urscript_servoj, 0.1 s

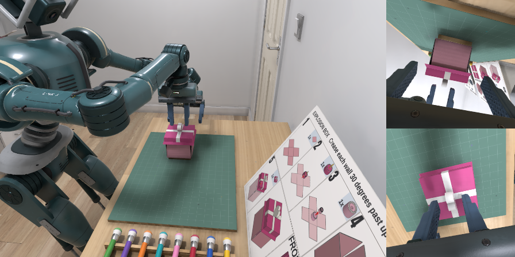R joints 92 18 -83 92 -88 97 -16, 449 -22 135, 1 0 -100, -100 -1 -1, 36. L joints 46 50 -52 101 119 -58 117, 450 86 88, 0 -91 -42, 100 0 -1, 100. Torso joints 353. Base. Camera 589 -783 541, -11 86 -49, 99 12 -2
servoj([1.6073, 0.3103, -1.4469, 1.6114, -1.5352, 1.6984, -0.2756]) # right
rq_move(172) # right
servoj([0.8109, 0.8686, -0.9116, 1.7651, 2.0767, -1.0055, 2.0384]) # left
rq_move(24) # left
set_torso([0.353])
set_base([0.000, 0.000, 0.0000])

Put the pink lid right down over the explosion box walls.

servoj([1.6616, 0.3680, -1.4029, 1.6286, -1.4769, 1.7605, -0.3045]) # right
servoj([0.8113, 0.8682, -0.9120, 1.7653, 2.0759, -1.0052, 2.0394]) # left
set_base([0.000, 0.000, -0.0001])
